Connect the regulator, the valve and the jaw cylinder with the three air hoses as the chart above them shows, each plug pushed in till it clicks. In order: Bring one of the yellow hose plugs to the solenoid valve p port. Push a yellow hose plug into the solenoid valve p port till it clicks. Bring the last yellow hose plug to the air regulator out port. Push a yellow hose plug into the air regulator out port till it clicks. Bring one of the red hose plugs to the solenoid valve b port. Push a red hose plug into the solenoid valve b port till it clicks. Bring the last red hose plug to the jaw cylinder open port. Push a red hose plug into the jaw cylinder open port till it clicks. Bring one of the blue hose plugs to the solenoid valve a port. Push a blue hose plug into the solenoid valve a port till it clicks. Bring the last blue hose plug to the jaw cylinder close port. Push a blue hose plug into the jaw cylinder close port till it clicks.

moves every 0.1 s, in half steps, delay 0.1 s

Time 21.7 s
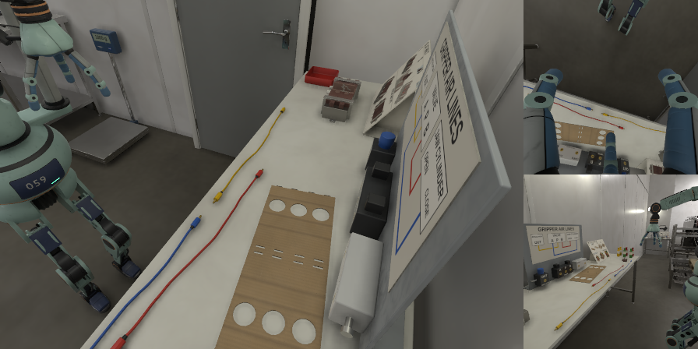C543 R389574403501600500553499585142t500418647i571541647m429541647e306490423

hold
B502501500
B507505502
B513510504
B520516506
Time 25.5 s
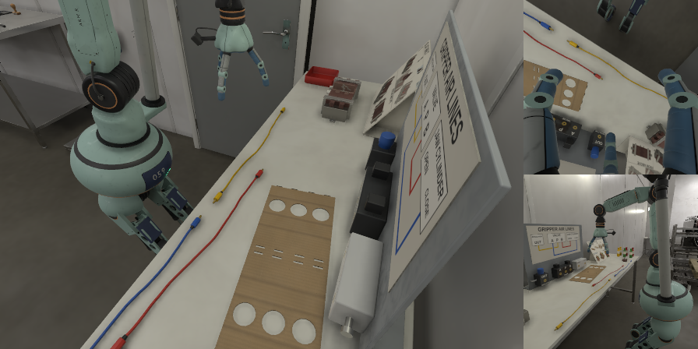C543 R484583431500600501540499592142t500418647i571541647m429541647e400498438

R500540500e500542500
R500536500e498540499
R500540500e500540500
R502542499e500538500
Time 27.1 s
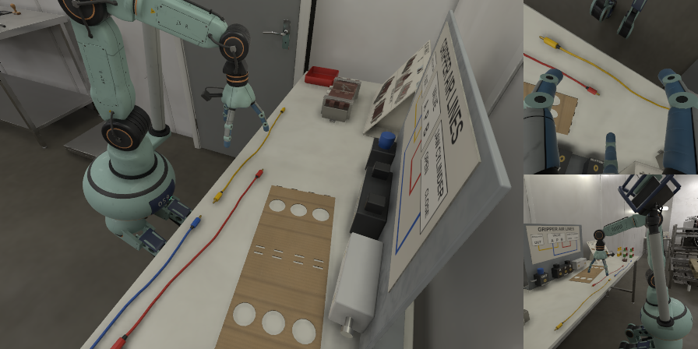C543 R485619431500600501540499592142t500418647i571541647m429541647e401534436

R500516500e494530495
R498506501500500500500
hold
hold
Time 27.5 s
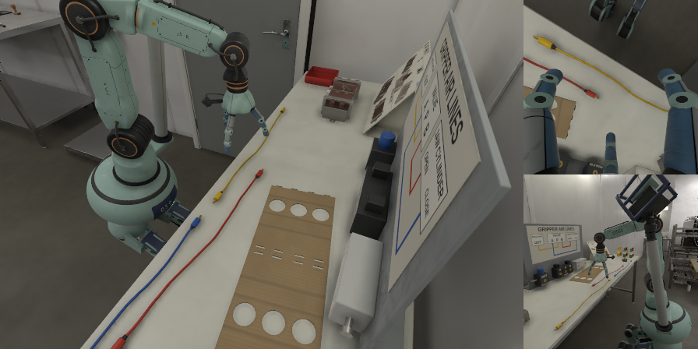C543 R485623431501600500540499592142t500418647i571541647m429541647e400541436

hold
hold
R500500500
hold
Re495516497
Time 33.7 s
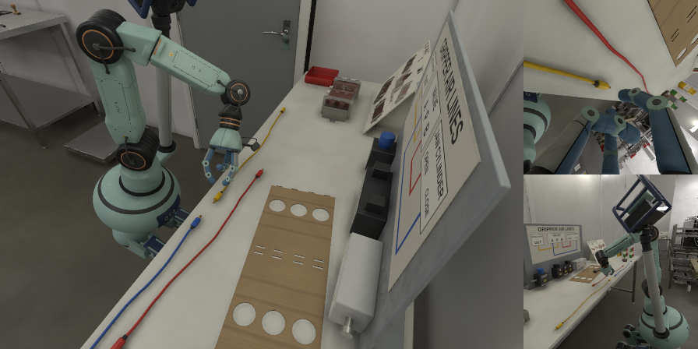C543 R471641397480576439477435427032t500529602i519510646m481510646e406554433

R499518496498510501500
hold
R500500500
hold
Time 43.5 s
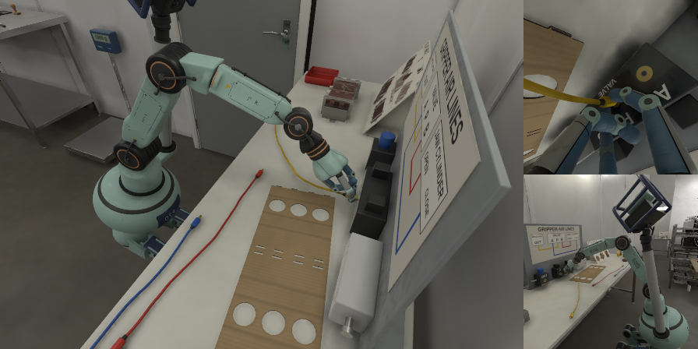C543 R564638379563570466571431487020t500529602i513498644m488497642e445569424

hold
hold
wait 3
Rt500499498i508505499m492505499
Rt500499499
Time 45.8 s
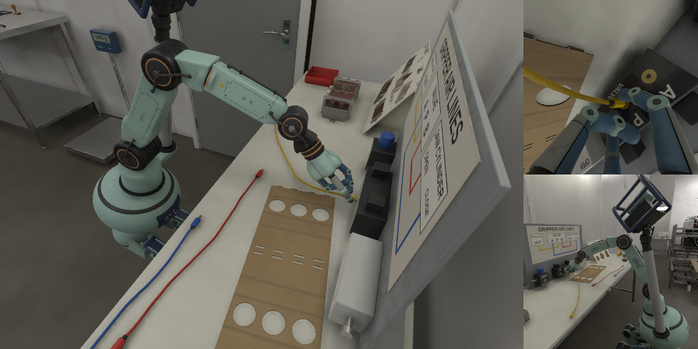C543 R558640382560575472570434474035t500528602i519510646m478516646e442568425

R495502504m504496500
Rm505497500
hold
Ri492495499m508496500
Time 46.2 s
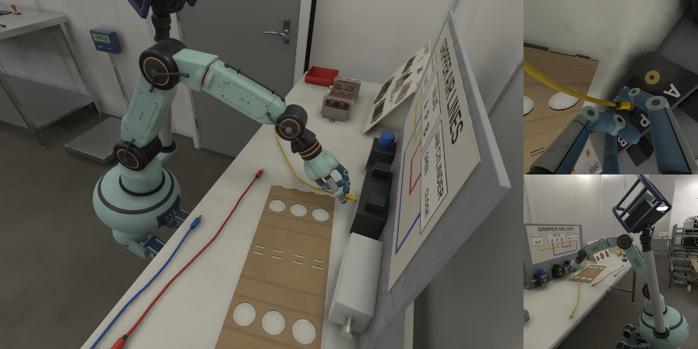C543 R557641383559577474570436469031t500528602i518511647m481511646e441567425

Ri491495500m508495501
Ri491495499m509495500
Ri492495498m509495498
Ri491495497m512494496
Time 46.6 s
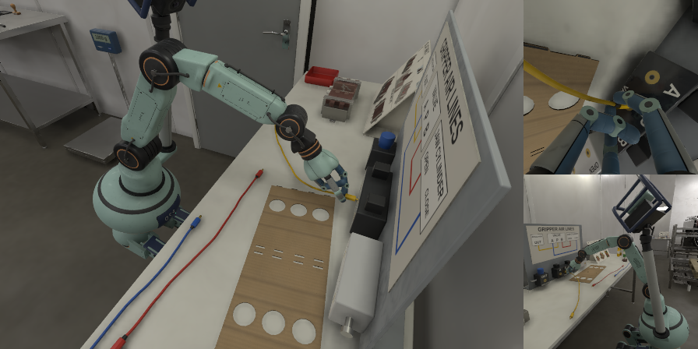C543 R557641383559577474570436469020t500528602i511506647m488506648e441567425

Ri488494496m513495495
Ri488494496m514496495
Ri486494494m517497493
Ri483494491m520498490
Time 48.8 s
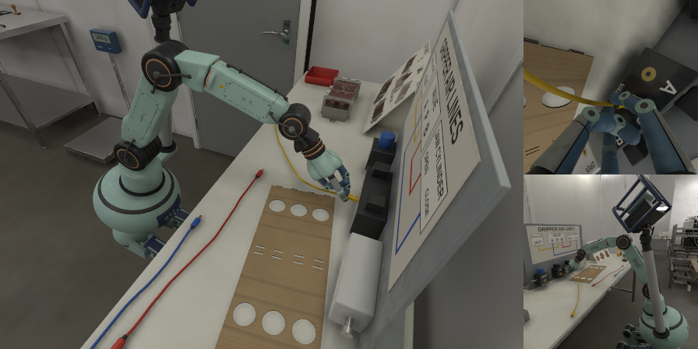C543 R558640382558577474571436469016t500528601i508504647m489504647e442568424

Ri491500495m517503496
R502498499i504506499m503505499
Rt500500498i506508499m494509499
Ri506508499m494508500
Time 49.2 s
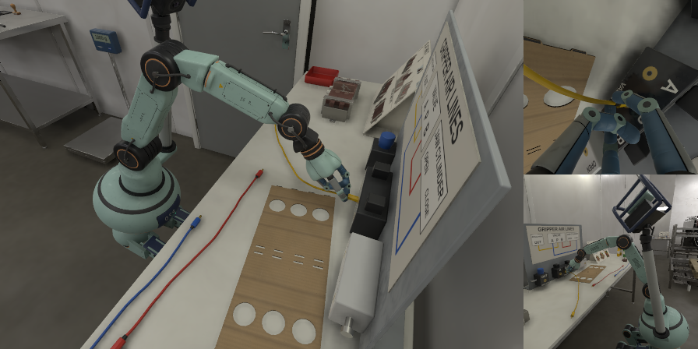C543 R558640381558577474571436469017t500528602i512505647m492504648e442568424

Ri507508499m493507499
Ri507504501m490504500
Ri502498501m491500500
Rt500500501m496499500
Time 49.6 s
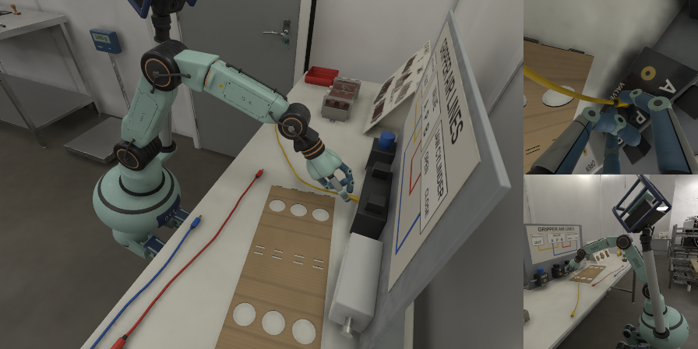C543 R558639381559577474570436469031t500528600i519514646m484511646e442568424

Rt500500502i498497500m501499500
hold
hold
R482482522500496500500
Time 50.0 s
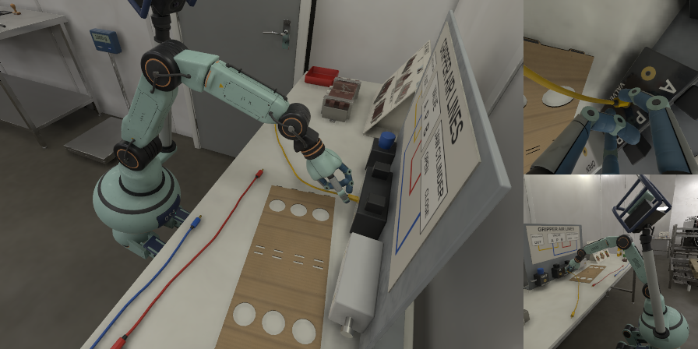C543 R558639381559577474570436469032t500528602i519511647m481510646e442568424

R465464549500488500500m501500500
R451458578499472498500
R448468596500458500500
R450478610500448500500
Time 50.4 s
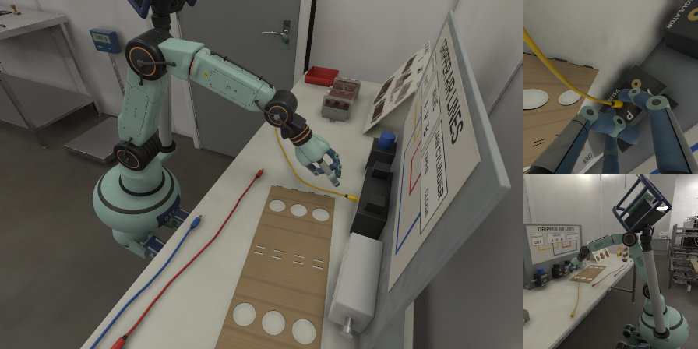C543 R550633394562576482573435480031t500528602i519511647m482510646e433562428

R457488620502442499500
R461498619502442499500
R466502615502442499500
R468502612502440501500
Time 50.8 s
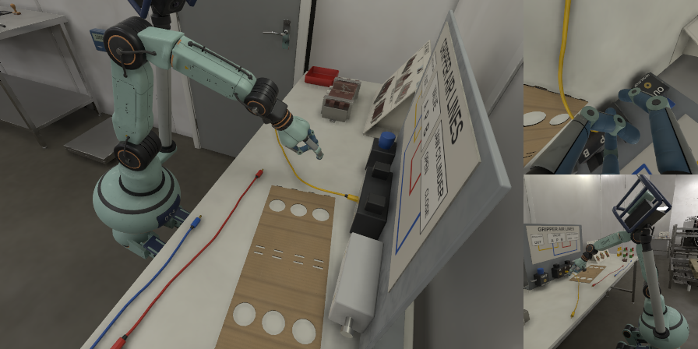C543 R541631419565576508575435511031t500528602i519511647m482510646e420557432

R470502612502440501500
R470502612504440499500
R470502612504440499500
R471502609502440501500
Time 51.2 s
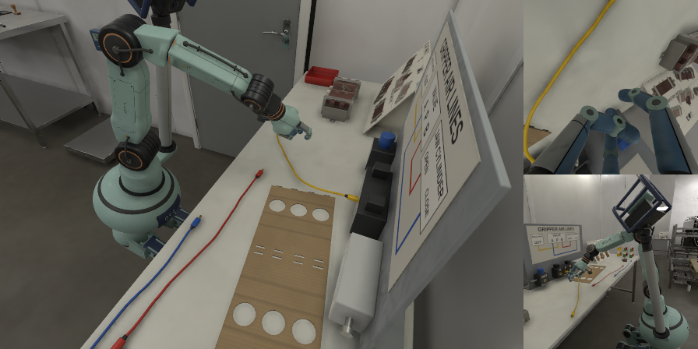C543 R534631444556575535563434541031t500528602i519511647m482510646e417556433

R470504612502438501500
R471504609502440499500
R470502612504442499500
R469508618504442501500
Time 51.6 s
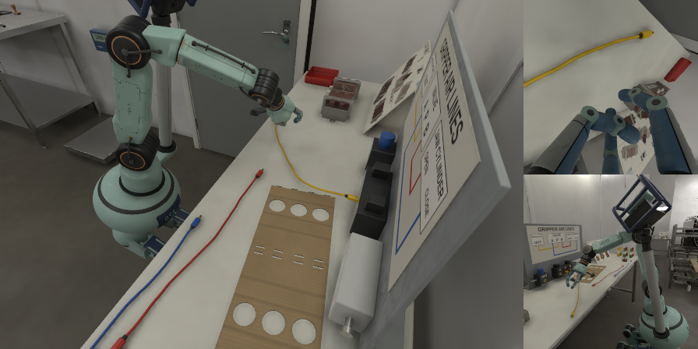C543 R526632468536575555540434564031t500528602i519511647m482510646e420557433

R470516620502442501500
R470536614502444501500
R474554600502450501500
R482564570502464499500
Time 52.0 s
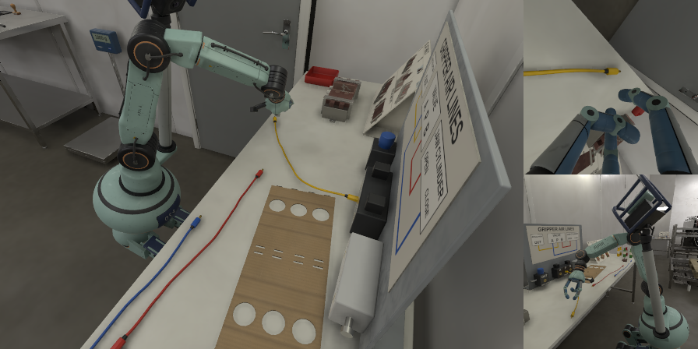C543 R519637493511575565512434574031t500528602i519511647m482510646e430560436

R489558539502478499500
R495534516
R499512504
hold
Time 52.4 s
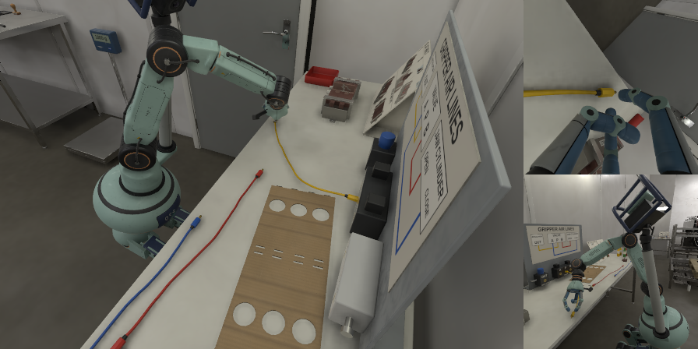C543 R516647501501574567501433574031t500528602i519511647m482510646e439564439

hold
hold
hold
R500500500500498500500
hold
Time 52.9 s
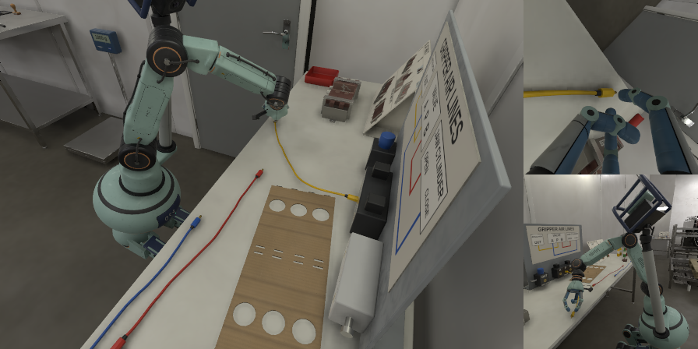C543 R516647501501574567501433574031t500528602i519511647m482510646e439564439

hold
hold
R500514500
R502526499500498500500
R504530499500496500500
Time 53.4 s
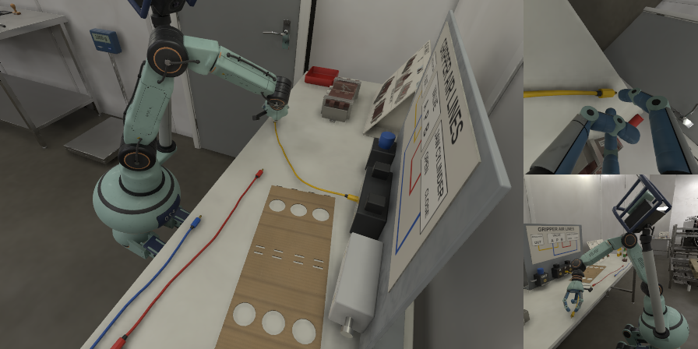C543 R516648501501574567501433574031t500528602i519511647m482510646e440564439

R504524499
R502514499
hold
hold
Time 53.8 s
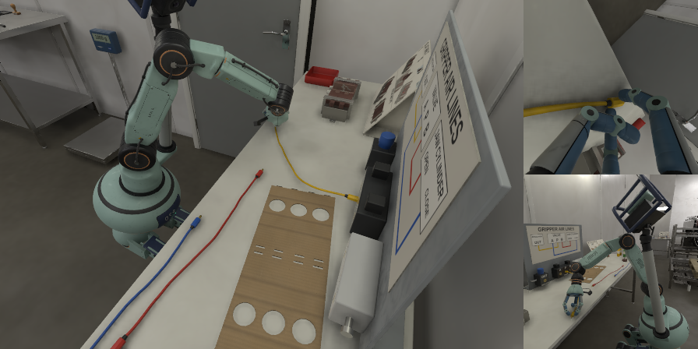C543 R517653500500574567500433574031t500528602i519511647m482510646e442566440

hold
Ri488493497m513493496
Ri487493496
Ri487493495m512493496
R500502500i486492494m513493495
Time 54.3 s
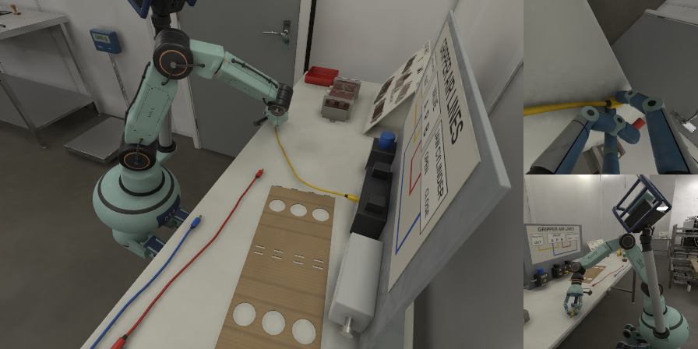C543 R517653501500574567500433574023t500528602i514507646m487507646e442566439

Ri485493493m514493494
hold
hold
hold
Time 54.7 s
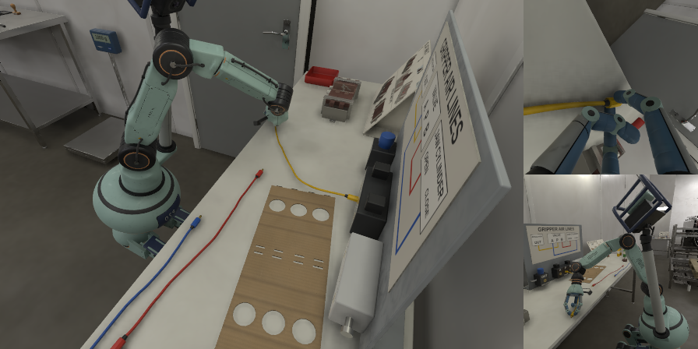C543 R517652501500574567499433574021t500528602i513506646m488506646e442566439

hold
R506478492
R512448484500504500500
R518426476500520500500
R520422471500536500500
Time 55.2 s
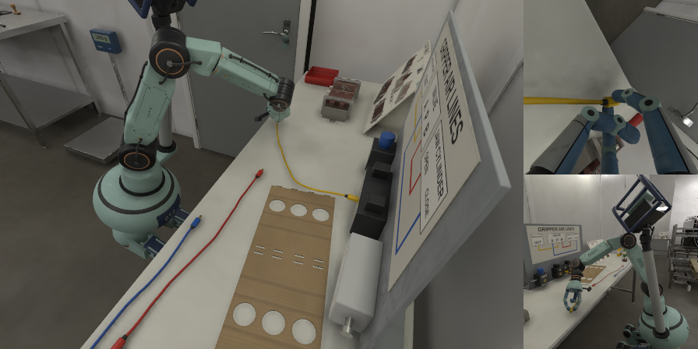C543 R519645498502574567502433574020t500528602i513503646m488502646e440565439

R527428465500544500500
R531438457500546500500
R535452451500548500500
R537466449500546500500
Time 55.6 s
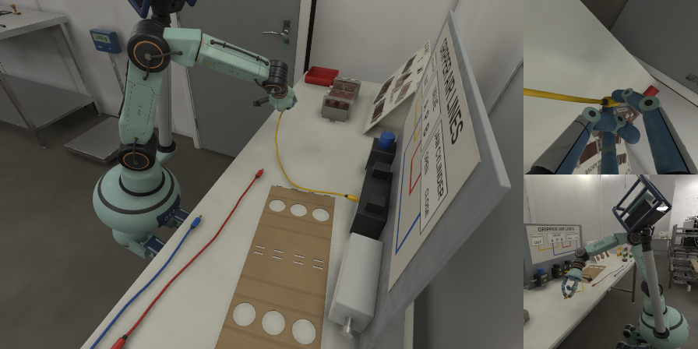C543 R525630490523574563526433569020t500528602i513503646m488502646e430560436

R538480446500546500500
R541488443498548501500
R540496446498548501500
R540498446499546498500
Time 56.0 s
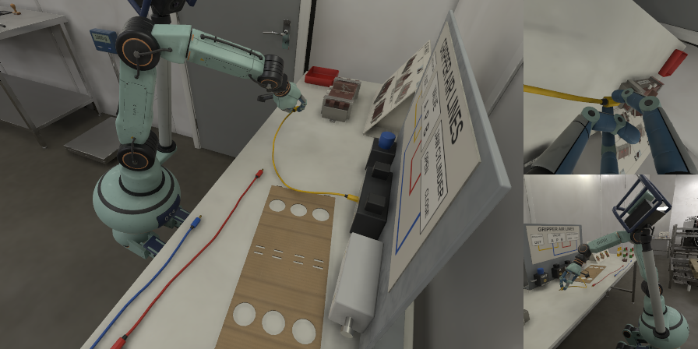C543 R535626478543574551549433556020t500528602i513503646m488502646e424558434

R540500446499546498500
R538500446498548501500
R538502446498548501500
R540502446498548499500
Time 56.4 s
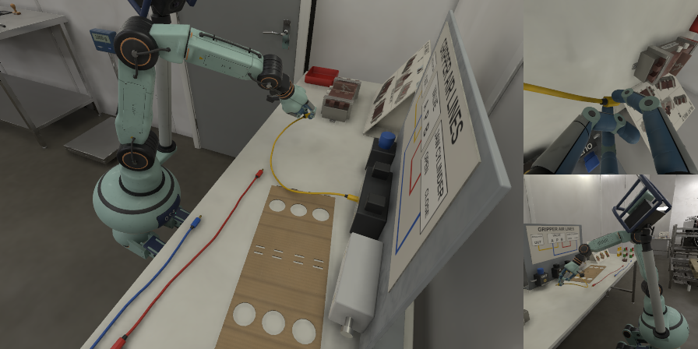C543 R544626465558574533565433536020t500528602i513503646m488501646e423558434

R542500445498548499500
R542500445498548499500
R544500445498548501500
R547502444500548500500
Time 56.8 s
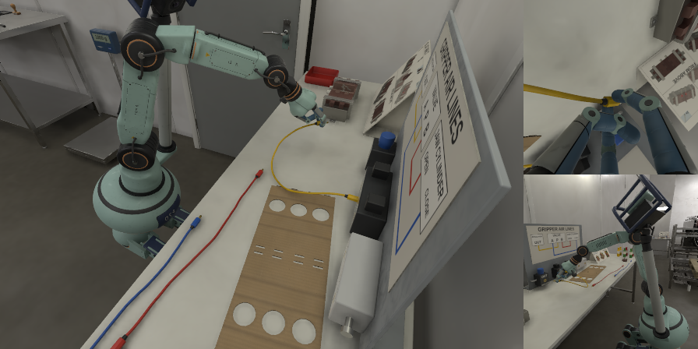C543 R553626453566574511573433512020t500528602i513503646m488501646e427559435

R549504443498548499500
R553504442498548499500
R558504442498548501500
R560506444498544501500
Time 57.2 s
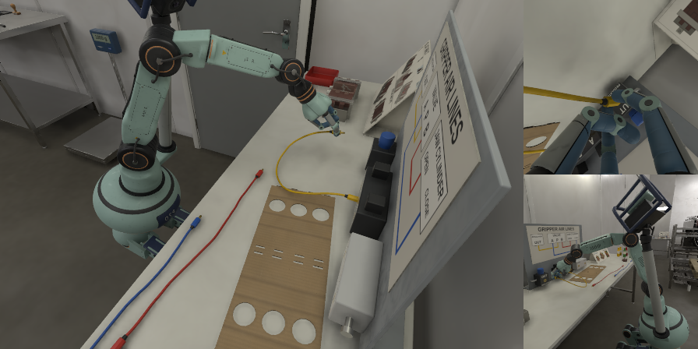C543 R564626440566574488573433485020t500528602i513503646m488501646e436563436

R557508453498534499500
R548508464498522499500
R526504482
R508502493
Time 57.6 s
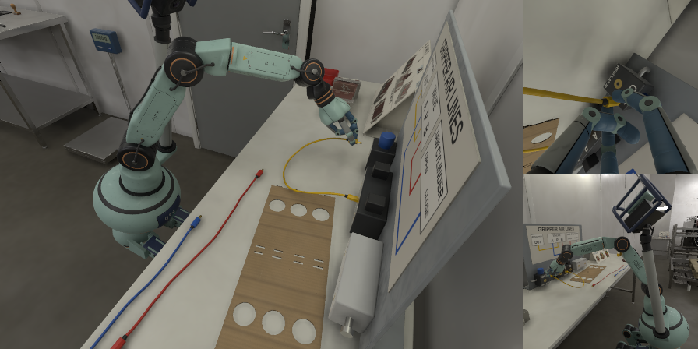C543 R575628431562575474568433470020t500528602i513503646m488501646e449570438

hold
R500500500500502500500
hold
hold
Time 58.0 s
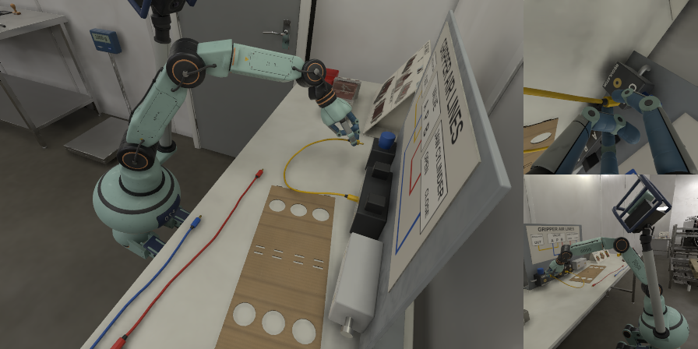C543 R575628431561574474568433470020t500528602i513503646m488501646e451571438

Ri491500497m509501498
Ri481496489m520497489
hold
Rt500500499
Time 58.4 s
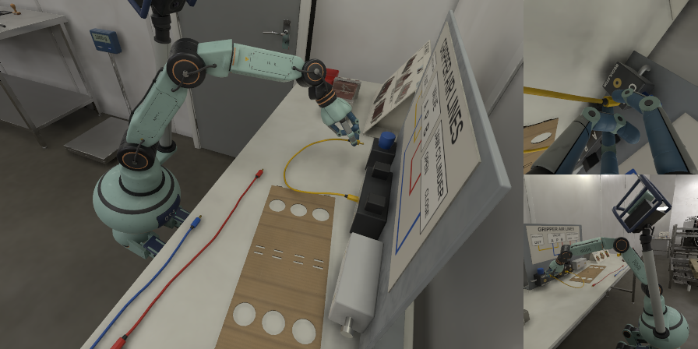C543 R575628431561574473568433470019t500528602i513503646m488501646e451571438

Rt500500498i481496490
Rm519498490
hold
hold
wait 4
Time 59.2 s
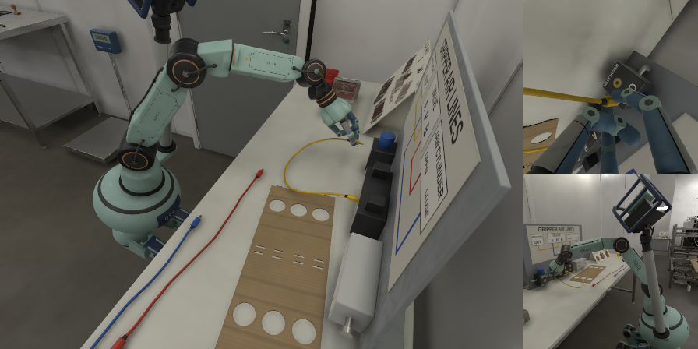C543 R575628431561574473568433470019t500528600i513502645m488500645e451571438

hold
hold
hold
R506512500500498500500
R510526499500494500500
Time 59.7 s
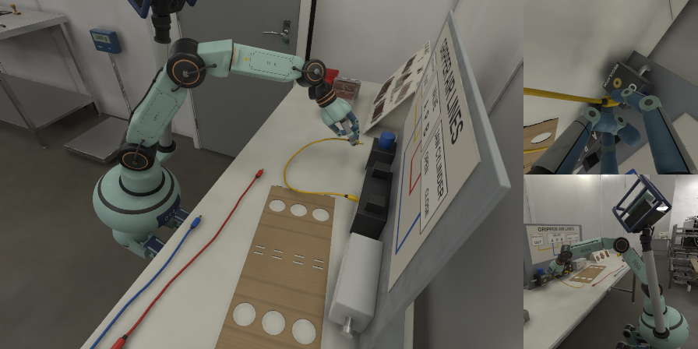C543 R575628431562574474568433470019t500528600i513502645m488500645e451571438

R515536500500494500500
R515538500499494498500
R513536500499494498500
R512530498499494498500
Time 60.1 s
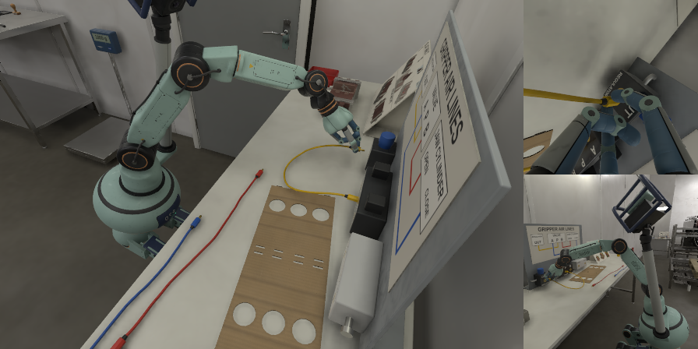C543 R578636431563574476569433473019t500528600i513502645m488500645e453574438

R513518496
R513506494
R507500496
hold
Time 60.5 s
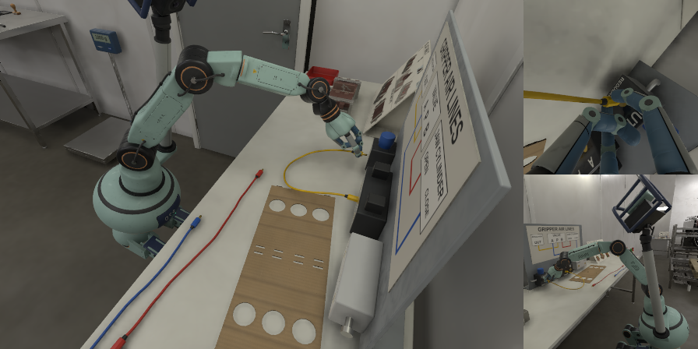C543 R581639430564573477569432475019t500528600i513502645m488500645e456576438

hold
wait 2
R504498499
R508498498
R510500497
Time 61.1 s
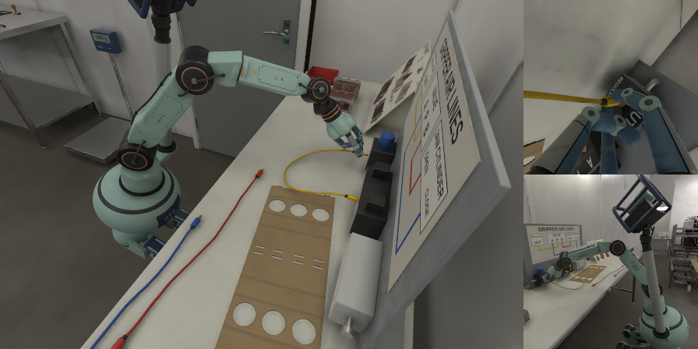C543 R582639430564573477569432475019t500528600i513502645m488500645e456576438

R510500497
R511498495
R515498493
R517500493
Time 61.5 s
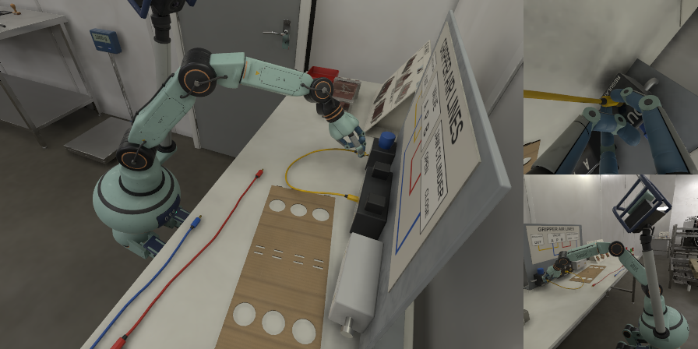C543 R584638429564573477569432475019t500528600i514500645m489498644e458577438

R517500493
R513502494
hold
R503502497
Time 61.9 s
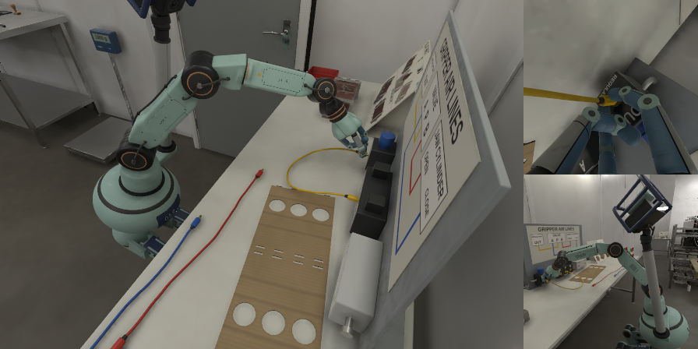C543 R585638428564574477569432475020t500528600i514497644m489495642e460579438

R498504501
R498504501
hold
hold
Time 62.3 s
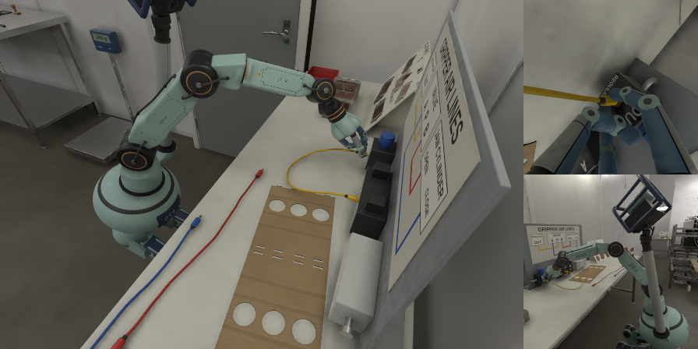C543 R585638428564573477569432475019t500528600i514498644m489496643e459579438

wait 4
Rt500500501i508505499m492505499
hold
Rt500500502m492505499
Ri509506500m490507501
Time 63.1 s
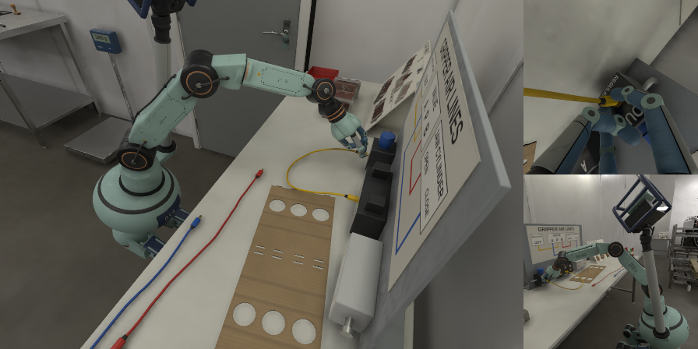C543 R585638428564573477569432475024t500528601i517501643m486499642e459579437

Ri502506502m495508503
Ri498506503m499507504
Rt500500499i495504503m503505504
Rt500500498m503503502
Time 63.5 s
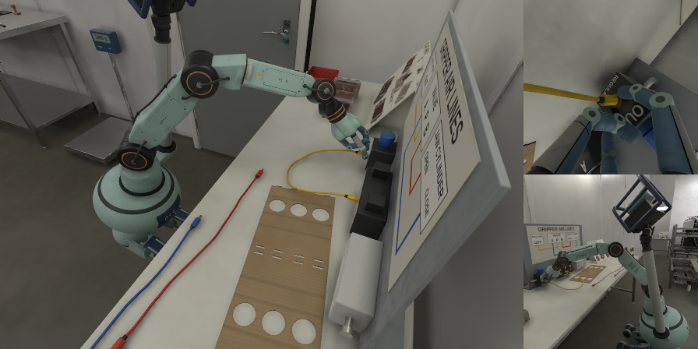C543 R585638428564573477569432475034t500528602i523508645m478507644e459579437

Ri497501500m504503501
Rm504504501
Rm504505501
Rt500500501m503506501
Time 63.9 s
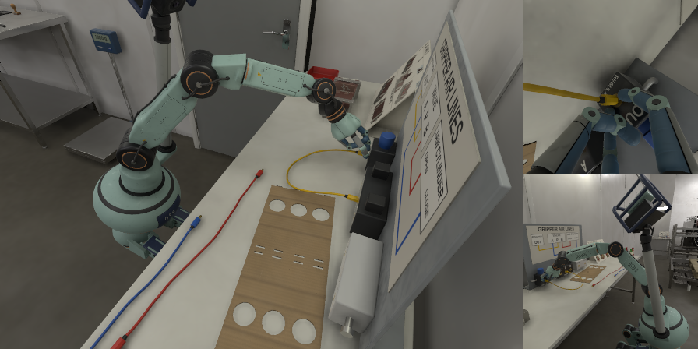C543 R585638428564573477569432475030t500528600i518510646m482509646e459579438

R501500502m501507501
R490504507501502502500t500500502m498507501
R477508513502506506500m495507501
R472508517502508508500m495500500
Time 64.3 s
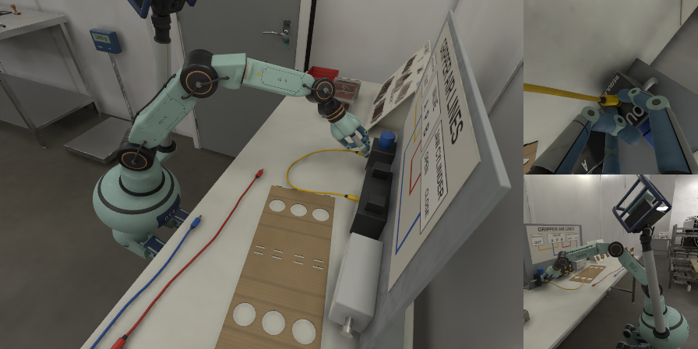C543 R584639429563574477569432474030t500528601i518510646m485514647e458578438

R474508516502508506500m498496500
R482506510501506504500m500495499
hold
hold
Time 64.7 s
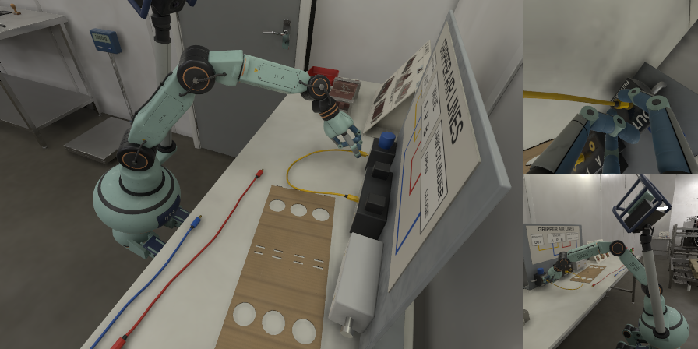C543 R578640432559576475570436469032t500528602i518510646m480513647e456576439

Rm501499500
Ri492496501m509495500
Rm508495501
Ri491495500m509495500
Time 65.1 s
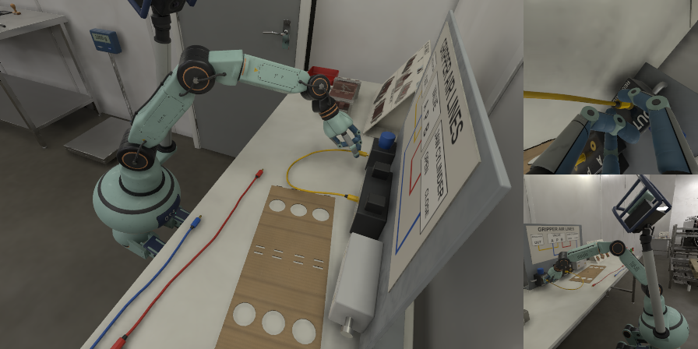C543 R578640432559577474570436469029t500528602i517510646m482510647e456576439

Ri491495498m509495498
Ri491495497m510494497
Ri487493494m513494495
Ri485493493m515494494
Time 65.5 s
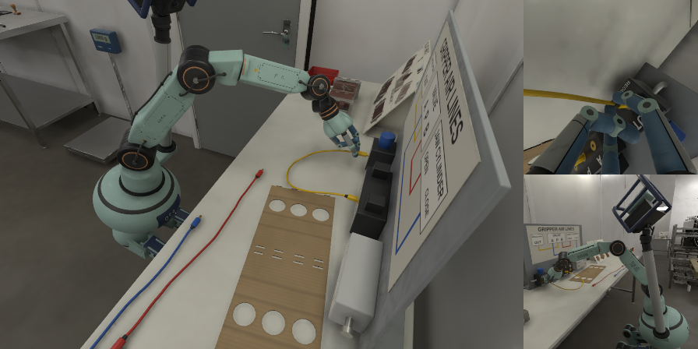C543 R578640432559577474570436469018t500528602i510505648m489505647e456576439

Ri483493491m517495491
Rt500500499i481494489m520495489
Ri480495489m520497489
hold
